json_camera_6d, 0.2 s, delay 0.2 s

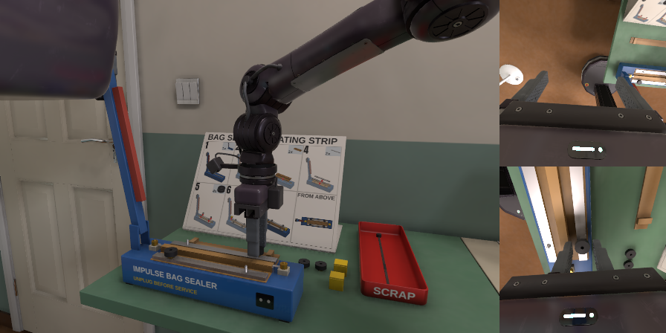R 14 145 586, 0 98 18, 34 -17 93, 32. L -388 -207 779, 0 98 18, 94 6 -33, 110. Base. Camera 341, 0 -98 -18
{"right": {"position": [0.014, 0.145, 0.586], "rotation": [-0.942, -0.061, 0.330, 0.335, -0.171, 0.926], "gripper": 0.032}, "left": {"position": [-0.388, -0.207, 0.779], "rotation": [0.339, -0.172, 0.925, 0.941, 0.061, -0.333], "gripper": 0.110}, "base": [0.000, 0.000, 0.000]}

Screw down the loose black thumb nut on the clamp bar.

{"right": {"position": [0.013, 0.145, 0.587], "rotation": [-0.879, 0.088, -0.469, -0.477, -0.161, 0.864], "gripper": 0.032}, "left": {"position": [-0.387, -0.207, 0.779], "rotation": [0.339, -0.173, 0.925, 0.941, 0.061, -0.333], "gripper": 0.110}, "base": [0.000, 0.000, 0.000]}
